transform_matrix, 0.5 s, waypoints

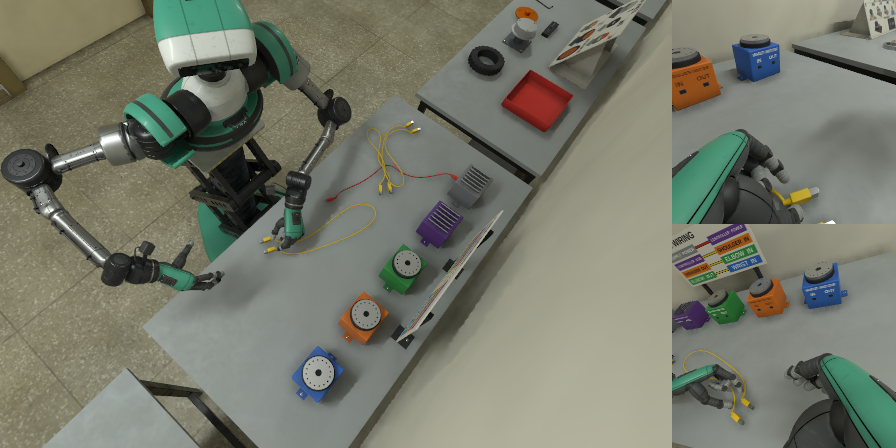R 327 -352 190, -14 81 -57, 96 -4 -29, 96, tips 15 -12 123, 21 106 124, 4 106 125, -13 107 122, -28 104 102. L 388 -146 43, -24 -52 -82, -90 43 0, 14, tips 15 -26 124, 15 -67 125, 7 -44 74, -10 -41 66, -21 -39 60. Base. Camera 770 -453 1207, -22 38 -90, 77 64 9
right matrix: 0.261 0.955 -0.140 0.327 0.583 -0.040 0.812 -0.352 0.770 -0.294 -0.567 0.190; gripper: 0.096; thumb: 0.015 -0.012 0.123; index: 0.021 0.106 0.124; middle: 0.004 0.106 0.125; ring: -0.013 0.107 0.122; little: -0.028 0.104 0.102
left matrix: -0.350 -0.904 -0.244 0.388 -0.742 0.427 -0.518 -0.146 0.572 0.000 -0.820 0.043; gripper: 0.014; thumb: 0.015 -0.026 0.124; index: 0.015 -0.067 0.125; middle: 0.007 -0.044 0.074; ring: -0.010 -0.041 0.066; little: -0.021 -0.039 0.060
base: 0.000 0.000 0.000

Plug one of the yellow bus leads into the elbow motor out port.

right matrix: 0.260 0.955 -0.142 0.327 0.584 -0.039 0.811 -0.352 0.769 -0.294 -0.568 0.190
left matrix: -0.349 -0.905 -0.244 0.389 -0.742 0.426 -0.518 -0.157 0.572 0.001 -0.820 0.015; gripper: 0.009; thumb: 0.015 -0.031 0.124; index: 0.015 -0.064 0.125; middle: 0.006 -0.044 0.074; little: -0.021 -0.039 0.059
